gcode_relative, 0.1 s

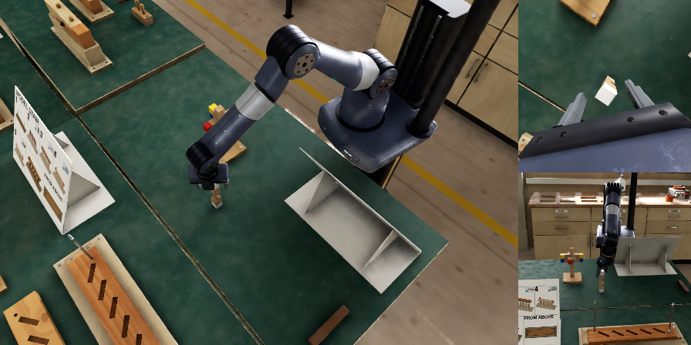R 599 -60 912, -11 -20 -97, -85 53 -1, 74. Base. Camera 811 547 1902, -30 -47 -83, -84 54 0

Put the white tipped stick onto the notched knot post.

G91 G1 X-0.6 Y-0.7 Z-0.2 A2.0 B-1.3 C-3.1 S74.4
